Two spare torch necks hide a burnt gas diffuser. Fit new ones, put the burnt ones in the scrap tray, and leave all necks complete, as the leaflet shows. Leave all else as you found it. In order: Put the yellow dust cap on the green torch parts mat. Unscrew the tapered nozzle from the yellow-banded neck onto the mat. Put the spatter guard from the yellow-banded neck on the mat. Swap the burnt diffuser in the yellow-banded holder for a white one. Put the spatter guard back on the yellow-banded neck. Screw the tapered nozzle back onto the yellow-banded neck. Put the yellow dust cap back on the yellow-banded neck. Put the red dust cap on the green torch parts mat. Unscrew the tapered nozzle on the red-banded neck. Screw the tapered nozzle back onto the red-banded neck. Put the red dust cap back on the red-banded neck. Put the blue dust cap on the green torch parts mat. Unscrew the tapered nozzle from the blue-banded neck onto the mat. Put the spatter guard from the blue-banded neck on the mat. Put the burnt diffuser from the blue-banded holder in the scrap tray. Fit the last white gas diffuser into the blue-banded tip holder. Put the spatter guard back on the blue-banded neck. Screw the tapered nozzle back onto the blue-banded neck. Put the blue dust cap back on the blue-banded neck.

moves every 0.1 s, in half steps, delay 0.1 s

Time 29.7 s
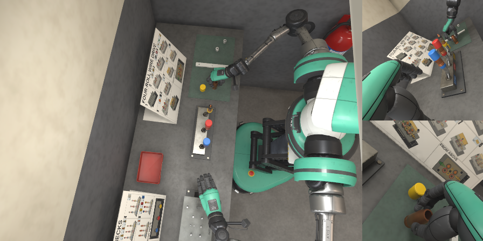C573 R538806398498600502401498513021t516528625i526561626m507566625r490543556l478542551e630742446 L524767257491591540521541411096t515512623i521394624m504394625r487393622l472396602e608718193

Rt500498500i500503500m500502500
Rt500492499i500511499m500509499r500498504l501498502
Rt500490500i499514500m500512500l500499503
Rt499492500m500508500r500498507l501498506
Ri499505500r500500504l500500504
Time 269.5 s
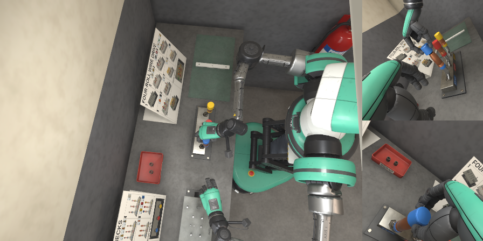C573 R520764309500600498401500514025t515525624i524565625m506566625r490542556l478541551e565723391 L524767257490591540520541411040t515481624i524426626m506426625r490460566l478461560e610729193

R503502499502500501500
R505506498504500501500
R507510498504500501500
R506512500504500501500
R504514500504500501500
R503514499504500501500
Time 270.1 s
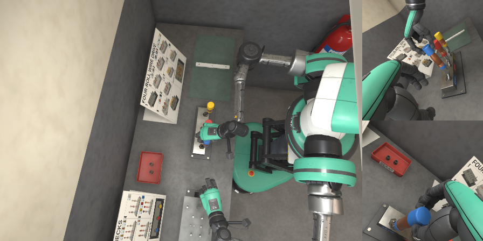C573 R521766309499600500401499514025t515525624i524565625m506566625r490542556l478541551e565723390 L524767257490591540520541411040t515481624i524426626m506426625r490460566l478461560e610729193

R501516498
R501516498
R500516500
R502516501
R502514501
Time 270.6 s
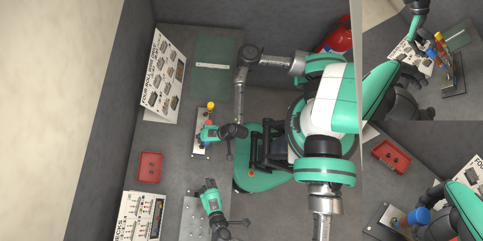C573 R521770309498600502401498514025t515525624i524565625m506566625r490542556l478541551e564725389 L524767257490591540520541411040t515481624i524426626m506426625r490460566l478461560e610729193

R502512501i497486495
R502512501
R503510499
R503508499e500496500
R503506499
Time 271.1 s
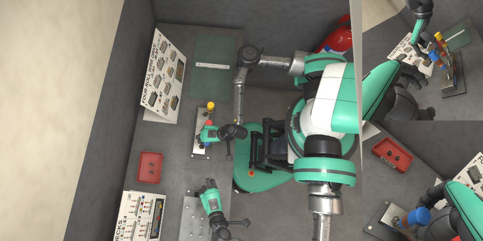C573 R521773309498600502401498514025t515525624i523565625m506566625r490542556l478541551e564727389 L524767257490591540520541411040t515481624i524426626m506426625r490460566l478461560e610729193

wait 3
Rt501514496i499493498m500493497
R502504501t500501500i500500501m500499500
Rt500499500i500501500m500501500
Rt500498500i500501500m500501500
Rt500498500i500501499m500502500
